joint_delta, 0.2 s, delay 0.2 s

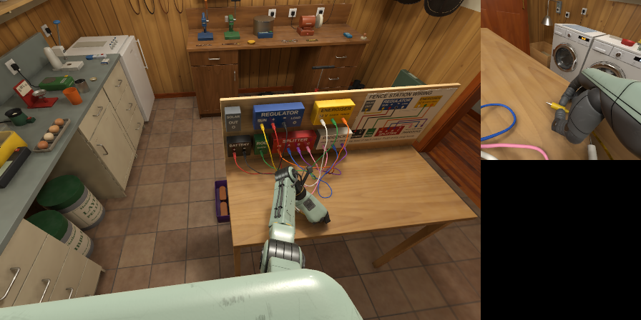R joints -71 33 52 -43 -100 144, 428 480 -3, 40 14 -91, 39 -92 3, 0, tips 23 41 128, 25 67 130, 8 52 77, -14 50 69. Torso joints 729. Base. Head 83 48. Camera 39 78 847, 8 66 -74, 99 -12 0

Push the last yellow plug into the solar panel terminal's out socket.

R500493532496480481501t500504499i501496498m500502499r500502498 B500500500
